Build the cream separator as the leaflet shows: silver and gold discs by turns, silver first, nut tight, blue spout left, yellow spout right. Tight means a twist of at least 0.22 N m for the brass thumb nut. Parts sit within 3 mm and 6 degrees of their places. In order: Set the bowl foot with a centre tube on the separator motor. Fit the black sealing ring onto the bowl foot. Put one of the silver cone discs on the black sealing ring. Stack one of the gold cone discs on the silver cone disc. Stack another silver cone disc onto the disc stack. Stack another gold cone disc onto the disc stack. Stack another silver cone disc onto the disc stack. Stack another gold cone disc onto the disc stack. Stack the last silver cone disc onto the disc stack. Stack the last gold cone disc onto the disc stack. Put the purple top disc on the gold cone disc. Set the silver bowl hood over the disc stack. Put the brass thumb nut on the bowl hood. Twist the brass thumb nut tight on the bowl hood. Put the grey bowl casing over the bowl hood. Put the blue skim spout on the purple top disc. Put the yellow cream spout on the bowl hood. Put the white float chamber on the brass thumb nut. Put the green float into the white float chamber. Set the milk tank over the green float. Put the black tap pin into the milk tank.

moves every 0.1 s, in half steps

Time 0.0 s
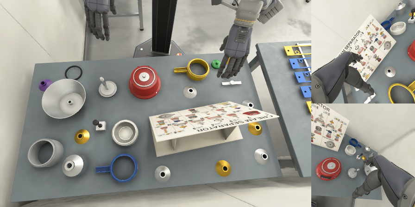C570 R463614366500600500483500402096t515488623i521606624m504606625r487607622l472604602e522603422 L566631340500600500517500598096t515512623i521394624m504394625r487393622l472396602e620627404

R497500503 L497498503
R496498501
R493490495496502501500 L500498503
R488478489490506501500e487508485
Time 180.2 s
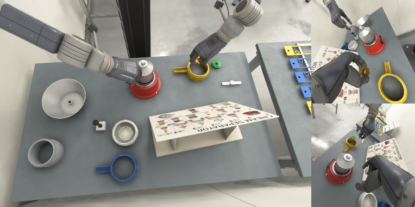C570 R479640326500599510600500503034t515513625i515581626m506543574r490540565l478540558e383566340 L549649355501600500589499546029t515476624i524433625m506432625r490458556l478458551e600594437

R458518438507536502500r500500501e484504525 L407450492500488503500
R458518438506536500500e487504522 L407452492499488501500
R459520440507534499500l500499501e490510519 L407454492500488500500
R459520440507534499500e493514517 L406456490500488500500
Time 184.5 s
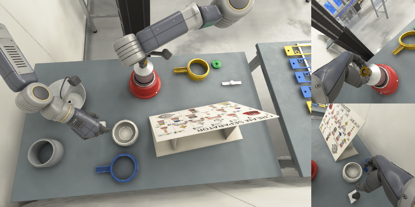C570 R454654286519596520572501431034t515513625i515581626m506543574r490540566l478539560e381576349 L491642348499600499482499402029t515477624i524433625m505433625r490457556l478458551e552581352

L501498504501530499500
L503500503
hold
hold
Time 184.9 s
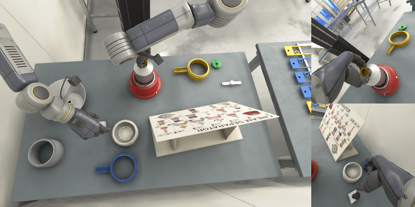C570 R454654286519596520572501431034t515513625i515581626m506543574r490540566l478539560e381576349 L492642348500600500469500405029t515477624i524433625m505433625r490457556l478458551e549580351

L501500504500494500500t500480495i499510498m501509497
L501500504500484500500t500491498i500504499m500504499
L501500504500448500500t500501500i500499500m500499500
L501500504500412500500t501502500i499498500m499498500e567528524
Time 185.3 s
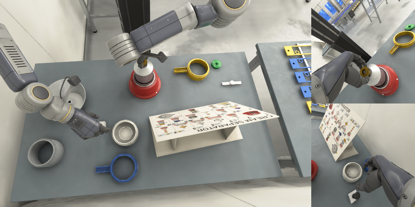C570 R454654286519596520572500431034t515513625i515581626m506543574r490540566l478539560e381576349 L491642348500600500488500401031t514478624i524433625m505433625r490457556l478458551e552582352

L501500504500396500500t501502500i499497500m500497500
L503500503500394500500t501502500i500497500m500497500e586538549
L503498503500394500500t500502500i500497500
L500498503500394500500t500501500i500498500m500498500r500501502l500501501e578540570
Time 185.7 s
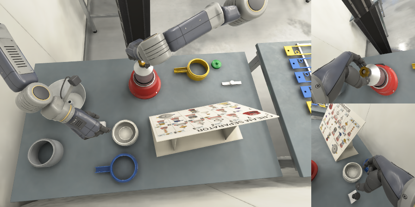C570 R454654286519596520572501431034t515513625i515581626m506543574r490540566l478539560e381576349 L492643348501600500562500422037t515481625i524429626m505429625r490457556l478458551e571590363

L498498504499394501500t500499500i500498500r500502504l501502503
L500500503499394501500m501499500r500501503l501503504
L500500503500394500500m501499500r500501506l501501505e545538580
L500500503500396500500t500499500
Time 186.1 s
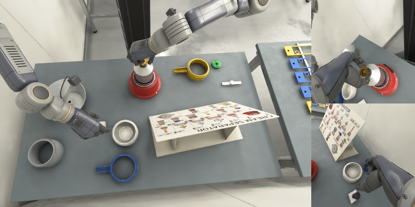C570 R454654286519596520572501431034t515513625i515581626m506543574r490540566l478539560e381576350 L491643348501600500600499492038t515480625i524427626m506428625r490459560l479461555e583599380

L500500503500396500500l500500502
L500498503500394500500r500500502l500500502
L501498501499394501500r500500502
L501498499497400500500
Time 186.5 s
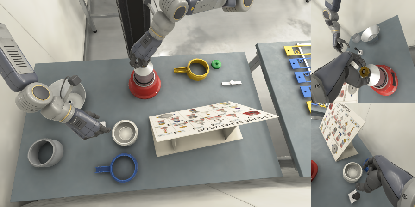C570 R454654286519596520572501431034t515513625i515581626m506543574r490540566l478539560e381576349 L491643348499600500576501566038t515480625i524427626m506427625r490459564l478461558e579612399

L503498500499436499500l501500501
Lr500501501
hold
hold
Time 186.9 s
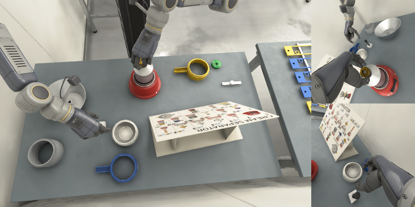C570 R454654286519596520572500431034t515513625i515581626m506543574r490540566l478539560e381576349 L491642348499600499554501584038t515480625i524427626m506427625r490460566l479461559e572618404

hold
hold
L500502506
hold
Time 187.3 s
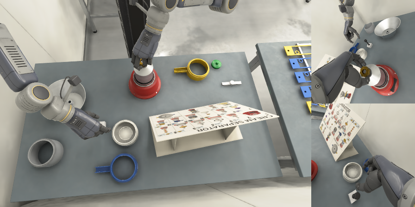C570 R454654286519596520572501431034t515513625i515581626m506543574r490540566l478539560e381576349 L491642348500600499555501584038t515480625i524427626m506427625r490460566l479461559e572618404

hold
hold
L500500503500504500500t500498500i500501500m500501500
L500500503500510500500t500490498i500505499m500504499r500500499l500500499
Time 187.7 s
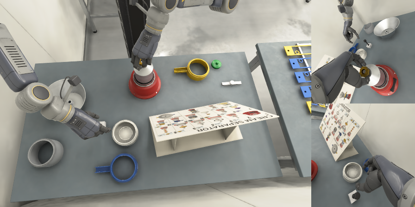C570 R454654286519596520572501431034t515513625i515581626m506543574r490540566l478539560e381576349 L491643348500600500556500583037t515479625i524427626m506428625r490460566l479461559e572618404

L501498504500512500500t500496500i500504500m500503500r500499500l500501500
L503498503500518500500t500492498i500504499m500503499
L500500503500550500500t501482495i499508498m500508497r500499498l500500498
L501502504500586500500t502472491i498512497m499513495r500500497l501500497
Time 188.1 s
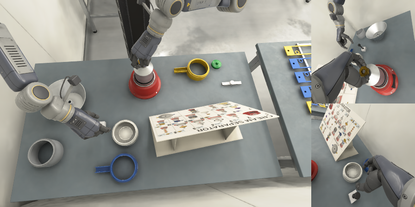C570 R454654286519596520572500431034t515513625i515581626m506543574r490540566l478539560e381576349 L491643348501600500578500562030t516475624i524432625m506430625r490459565l479461558e577614399

L501500504501602501500t502475492i499510497m500512496r500500497e557424414
L500500503501604501500i499511497m500513496r500500497l501499497
L500500503500604500500t501477493m500512496r500500497
L498498504501604501500t500478494i499509498m500511497r500500497l500500498
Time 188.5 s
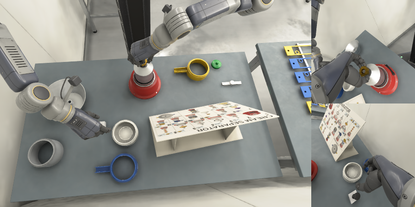C570 R454654286519596520572501431034t515513625i515581626m506543574r490540566l478539560e381576349 L491643348501600500599499489029t516475624i524432625m506431624r490459561l479460555e585598380

L500498506501606501500t500480494i499508498m500509497r500500497l500500498
L500500506501606501500t499482495i499507499m500508498l500500498
L500500506501606501500t499484496i499506499m500507498r500499497l500499498
L500500506500606500500t499486497i499505499e417462432
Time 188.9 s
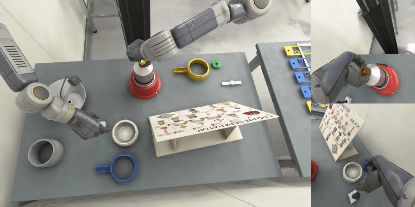C570 R454654286519596520572501431034t515513625i515581626m506543574r490540566l478539560e381576350 L491643348499600500561500421029t516475624i524432625m506430625r490459558l479460552e573590364

L503500506501606499500t498487497m501506498l500499499
L503500506501606499500t498488497i499504499r499499499l500499499e409460450
L503500506500604500500t498489497m500505498
L503500506499598499500r500499499
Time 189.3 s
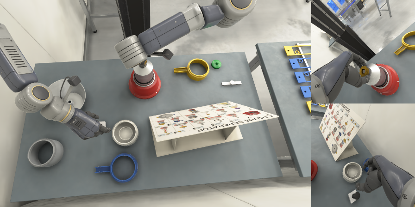C570 R454654286519596520572501431034t515513625i515581626m506543574r490540566l478539560e381576350 L491643348499600500487500401030t516475624i524431625m506430625r490458556l478459551e555581352

L504500504500562497500t498488497r500499499e447478483
L504500504500522497500t498486497i499506499m500507498
Lt499484496
Li499507498m500508497
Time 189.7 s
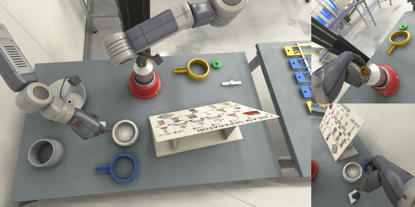C570 R454654286519596520572501431034t515513625i515581626m506543574r490540566l478539560e381576349 L491643348500600500469500405030t515475624i524431625m506430625r490457556l478459551e548579350

Lt499485496
Lt499486497i499506499m500508498
L501500504500498500500t499493498i500503499m500504499
L501500504500494500500t500499500i500500501m500500501
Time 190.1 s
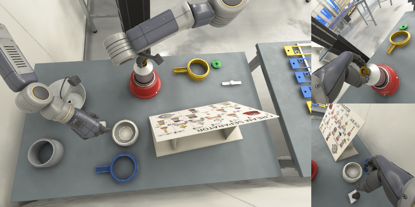C570 R454654286519596520572501431034t515513625i515581626m506543574r490540566l478539560e381576349 L491643348500600500471500404030t515476624i524432625m506430625r490457556l478459551e549579350

L501500504500468500500t500501500i500498500m500498500
L501500504500428500500t500502500i500497500m500497500
L503500506500402500500e578532530
L504500504500396500500m500499500
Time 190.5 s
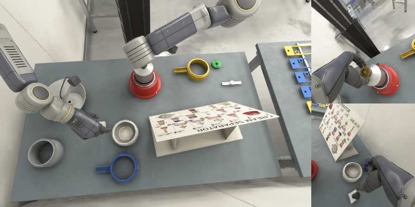C570 R454654286519596520572501431034t515513625i515581626m506543574r490540566l478539560e381576349 L491643348500600500526500404038t515480624i524429625m506427625r490457556l478459551e559584354

L503498503500394500500e589536552
L501498504500394500500t501498500
L498498504499394501500t501498500e578538572
L498500504499394501500
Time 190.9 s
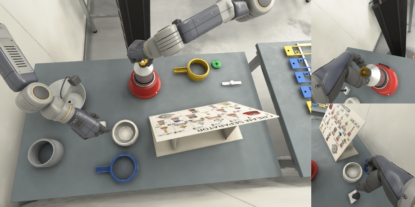C570 R454654286519596520572501431034t515513625i515581626m506543574r490540566l478539560e381576350 L491643348500600500588500453037t515479624i524429625m506427625r490457556l478459551e577592368

L500500503500394500500e557532575
L500500503500396500500t501498499
L500498503499400501500
L500498503499400501500
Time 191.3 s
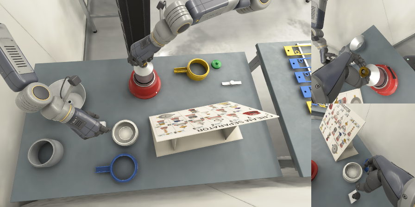C570 R454654286519596520572501431034t515513625i515581626m506543574r490540566l478539560e381576350 L491643348500600500596500528036t516478624i524429625m506427625r490457556l478459551e586600384

L500498503500398500500t500499500
L500498500500398500500
L501498499499410499500t500500501i500499500r500500501l500500501
L501500501499450499500
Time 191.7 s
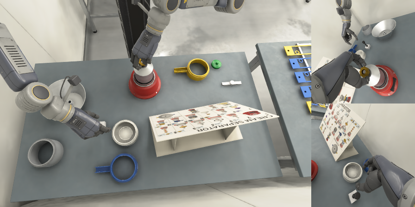C570 R454654286519596520572500431034t515513625i515581626m506543574r490540566l478539560e381576349 L491642348499600500556501583036t515479624i524428625m506427625r490457556l478459551e575615400

L503502503499484499500
L504504502500498497500
hold
Lt499500499
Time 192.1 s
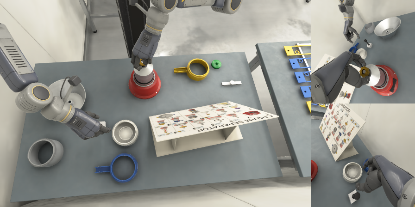C570 R454654286519596520572501431034t515513625i515581626m506543574r490540566l478539560e381576349 L491643348499600500554500584037t516479625i524428625m506427625r490457557l478459552e573616401

Lt499500500i500504500m501505500r500502509l501502508
L501500504500506500500t500493499i499503500m500503499l501502507
L501500504500512500500t501483497i499507499m500507498r500501504l501501504
L503500503500512500500t502472492i498511497m499511496r500500497l500499498
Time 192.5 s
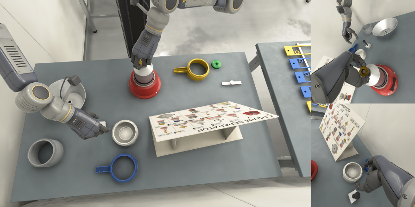C570 R454654286519596520572500431034t515513625i515581626m506543574r490540566l478539560e381576349 L491643348500600500559500581030t516475624i523431625m506430625r490459564l479461558e575615401

L501498501500522500500t502473491i499512496m500512495r500500497l501500497
L500500503500556500500t500482495i499509498m500510497r500500497l501499498
L500500503500588500500r500500497l501499498
L503500503500598500500t500481495l500500498e551420419
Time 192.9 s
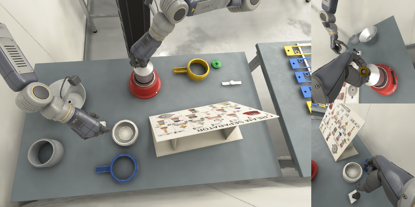C570 R454654286519596520572501431034t515513625i515581626m506543574r490540566l478539560e381576349 L491643348501600500590499545029t516475624i524432625m506430625r490459560l479459554e584606392

L503500503501600501500t500483495i499507498m500509497r500499497l500500498
L500500503501602501500t499485496m500508498r500499497l500500498
L500500503501604501500t499486497i499506499m500507498l500499498
L500500503500606503500r500499498
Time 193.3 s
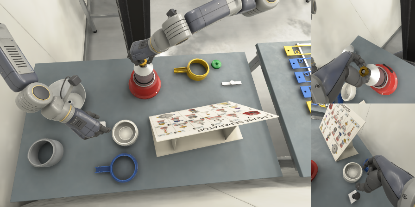C570 R454654286519596520572501431034t515513625i515581626m506543574r490540566l478539560e381576349 L492643348501600500595499469030t516475624i523432625m506431625r490458557l478459552e585592374

L500500503500606503500l500499499
L498500504500606500500t499486497i500505499m500506499r499499499
L498500504501606499500t499487497i500504499m501505499e413464433
L500500506501606499500t498488497
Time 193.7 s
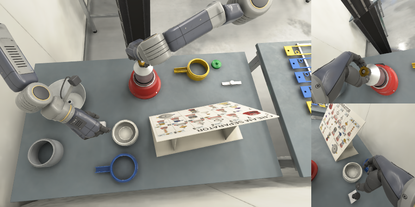C570 R454654286519596520572501431034t515513625i515581626m506543574r490540566l478539560e381576349 L492643348500600500545500411030t516476624i524432625m506430625r490458556l478458551e569586359

L501500504500606500500t498489497r500499500e408464451
L501500504500606500500i499503499m500504498
L501500504501600499500e415468471
L501500504501562499500t499488497i499504499m500505498
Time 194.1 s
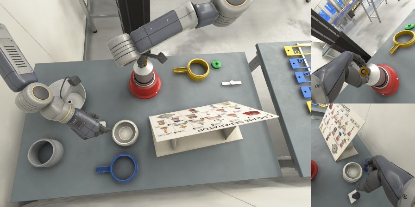C570 R454654286519596520572501431034t515513625i515581626m506543574r490540566l478539560e381576349 L491643348500600500473500404030t515475624i524431625m507430625r490457556l478458551e551578350

L503500506501522499500t499485497i499506499m500508498
Lt500483495i499508498m500509497
Lt500482495
L501500504t500487497i499506499m500506498
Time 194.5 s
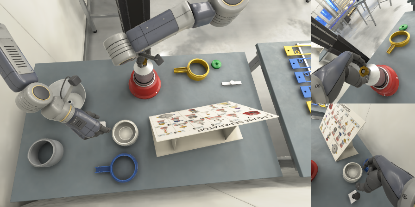C570 R454654286519596520572501431034t515513625i515581626m506543574r490540566l478539560e381576349 L492643348500600501469501405029t515475624i524432625m507430625r490457556l478458551e548578350

L500500503500496500500t500496500i500502500m500502500
L500500503500484500500t500501500i500499500m500499500
L501500504500448500500t500502500i500497500m500498500
L503500506500414500500t500502500m500497500e569526524
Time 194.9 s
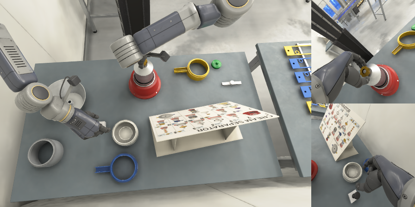C570 R454654286519596520572500431034t515513625i515581626m506543574r490540566l478539560e381576349 L491643348500600501497501400035t515479624i524430625m507429625r490457556l478458551e552580351

L504500504500398500500m500498500
L501500504500394500500e591532545
L501498504500392500500t501498500
L500498503500392500500t501498499
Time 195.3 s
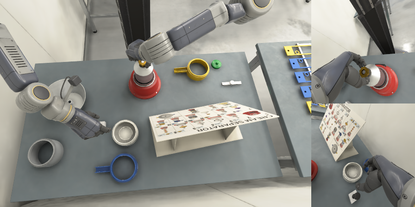C570 R454654286519596520572501431034t515513625i515581626m506543574r490540566l478539560e381576349 L491643348500600501570500429037t515480625i524429625m507427625r490457556l478458551e572587361

L500498503499394501500t501497499e577532571
L500498503499396501500
L500500503500398500500
L500500503500402500500
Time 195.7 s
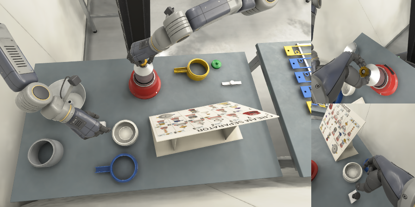C570 R454654286519596520572501431034t515513625i515581626m506543574r490540566l478539560e381576350 L491643348500600501600500499036t515478624i524429625m507427625r490457556l478458551e586594377

L500498503500404500500
L500498503500404500500
L500500503499402499500t500500501
L500500500499400499500
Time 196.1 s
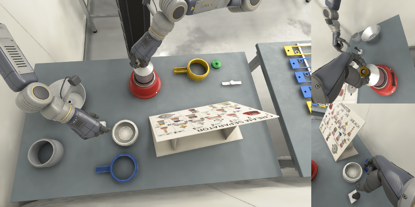C570 R454654286519596520572501431034t515513625i515581626m506543574r490540566l478539560e381576349 L491643348499600501575500567036t515478624i524429625m507427625r490457556l478458551e584606392

L500498500497420500500
L501500501499460499500
L504502502t500500499
hold
